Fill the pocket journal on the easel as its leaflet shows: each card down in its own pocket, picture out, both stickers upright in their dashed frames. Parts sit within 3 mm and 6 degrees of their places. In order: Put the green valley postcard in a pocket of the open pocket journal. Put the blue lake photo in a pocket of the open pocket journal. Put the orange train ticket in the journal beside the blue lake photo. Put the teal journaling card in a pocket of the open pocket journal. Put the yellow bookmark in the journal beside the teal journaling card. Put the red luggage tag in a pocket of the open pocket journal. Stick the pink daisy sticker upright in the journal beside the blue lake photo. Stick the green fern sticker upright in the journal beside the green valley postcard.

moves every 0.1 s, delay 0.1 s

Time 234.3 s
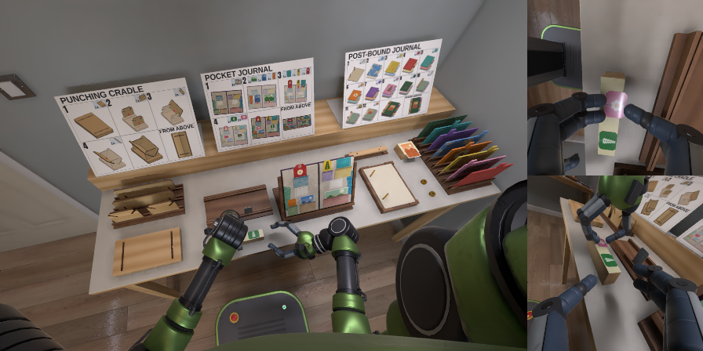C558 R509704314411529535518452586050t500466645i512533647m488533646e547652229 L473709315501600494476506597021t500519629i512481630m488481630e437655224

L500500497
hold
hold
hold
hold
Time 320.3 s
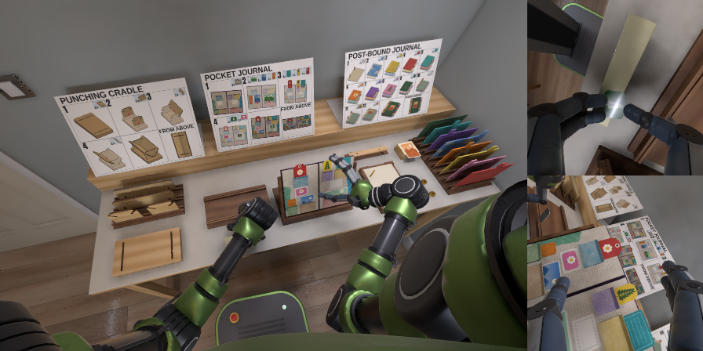C558 R553666351425518563516412545126t500426646i512573647m488573647e550655253 L489709320501599484449514585020t500519629i512482630m488481631e448655242

L501500497
hold
L501500497
hold
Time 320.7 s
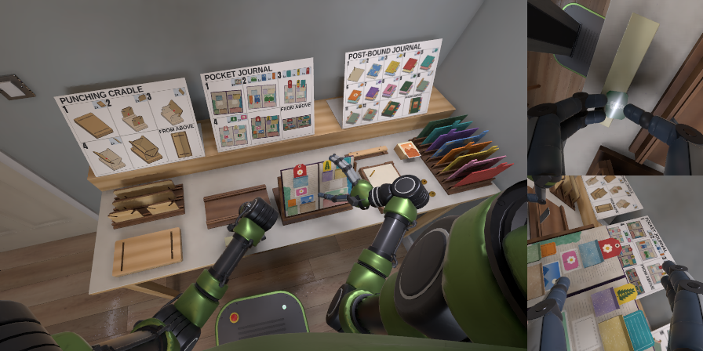C558 R553666351425518563516412545126t500426646i512573647m488573647e550655253 L489710319501599484449514585020t500519630i512482630m488481631e448655242

L500500497
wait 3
L500500498
hold
L501501497
hold
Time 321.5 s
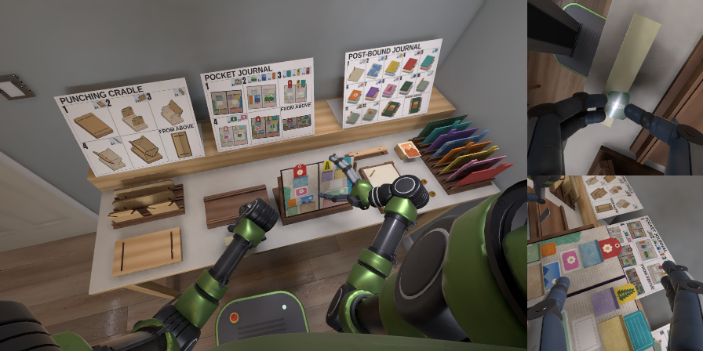C558 R553666351425518563516412545126t500426646i512573647m488573647e550655253 L489709319501599485449514585021t500520630i512482630m488481631e448655242

hold
L501501497
Lt500498499
hold
Lt500498500
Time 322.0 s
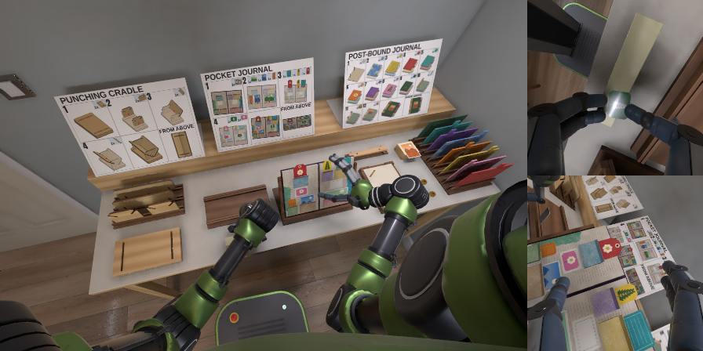C558 R553666351425518563516412545126t500426646i512573647m488573647e551655253 L490709318501599485449514585021t500520629i512482630m488481631e448655242

Lt500498500
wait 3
L500502497
Lt500498501
L500503497
hold
L500504497
